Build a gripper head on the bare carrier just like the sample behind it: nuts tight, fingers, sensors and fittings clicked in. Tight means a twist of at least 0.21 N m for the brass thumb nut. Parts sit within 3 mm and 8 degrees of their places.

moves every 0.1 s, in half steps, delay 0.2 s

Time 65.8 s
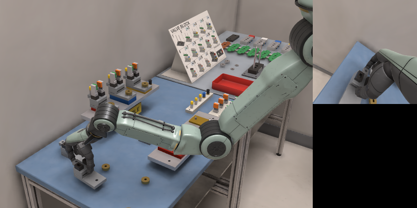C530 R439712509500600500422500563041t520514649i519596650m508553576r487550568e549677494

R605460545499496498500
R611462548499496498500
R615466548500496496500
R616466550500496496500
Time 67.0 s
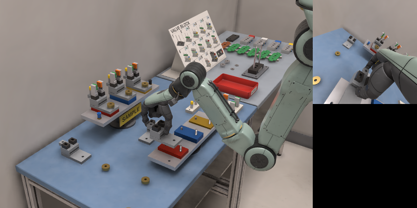C530 R504692537499600500418499557042t519514649i519596650m508554576r487551568e590695503

R504510503
hold
R500498500
hold
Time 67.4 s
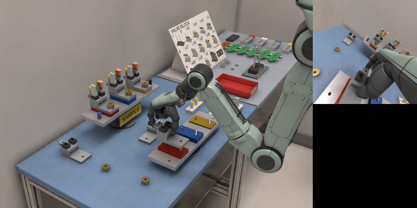C530 R509695539499600499417500556042t519514649i519596650m508554576r487551568e595696502

hold
R502500499501502497500
R502502499
R499506498
R500508500
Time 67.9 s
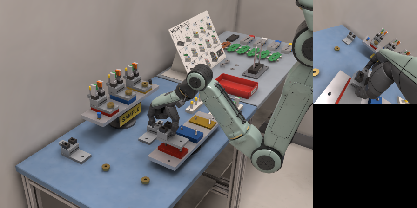C530 R509695539500600500417500556042t519514649i519596650m508554576r487551568e595696502

R500508500
R502510499
R502510499
R500508500
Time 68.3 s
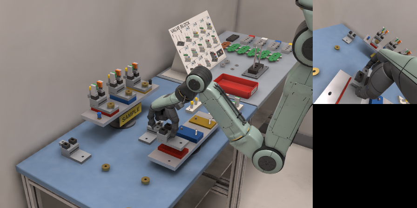C530 R509697539500600500417500557042t519514649i519596650m508554576r487551568e596696501

R500508500
R500510500
R500508500
R502508499
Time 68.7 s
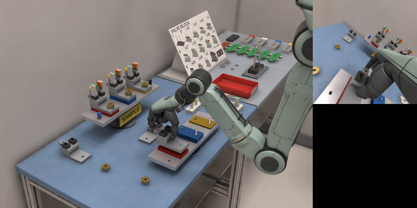C530 R509700539500600500417500556042t519514649i519596650m508554576r487551568e598697500

R502510499
R500510500
R500508500t500527496
R500506500
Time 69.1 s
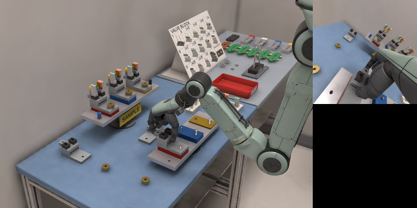C530 R509702539500600500417500557042t519514649i519596650m508554576r487551568e599697499

hold
R500506500
R500498500
hold
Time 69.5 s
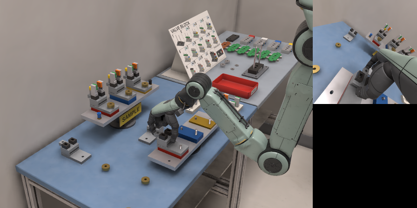C530 R509703539500600500418500557042t519514649i519596650m508554576r487551568e600697499

hold
hold
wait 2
R500500500t501514499i502486499
Rt500501500i500500501
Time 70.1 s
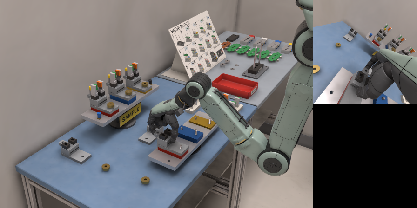C530 R509703539500600500418500557042t518514649i519596650m508554576r487551568e599697499

R502498499t500499500i500501500
hold
R500498500t500499500i500500499
R500494500t500499500
R500478500t500495500i500504500m500500501r500500501
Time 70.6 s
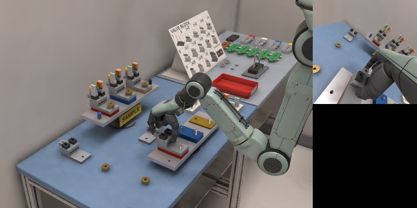C530 R509702538500600500417500557045t518513649i519599650m508554576r487551568e600697499

R498462501t500492500i500509501m500499506r500498505
R479452502t501492500i501511501m500498509r500499506
R453452504i501506500m500498509r500499506
R418470507500498500500t501498500m500500507r500499506
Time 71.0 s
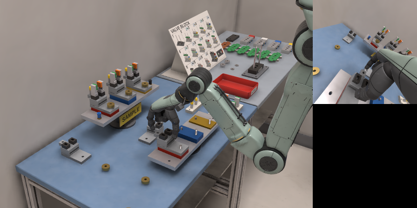C530 R508696539500600500418500557053t518507649i519605650m508553579r487550571e596696501

R387490509m500501505r500499505
R372500510r500499504
R371504508m500500502
R371508508
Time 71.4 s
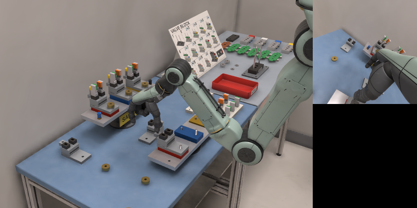C530 R488691540501600500417501556058t519503649i520609650m508552588r487549578e579692506

R374510509r500500501
R378514509500498504500
R383516509
R390518510502498504500
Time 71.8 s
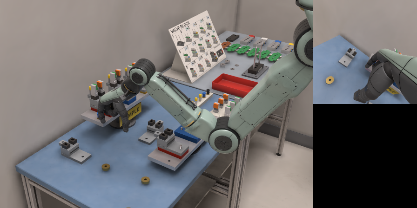C530 R460693542502600500417502556058t519503649i520609650m508552589r487549579e559682510

R400520507
R408522505
R418524507
R425526508
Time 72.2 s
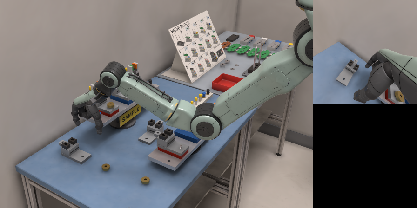C530 R437697544502600500416502554058t519503649i520609650m508552589r487549580e544671512

R433530506
R442534505500498504500
R457534504
R476532501
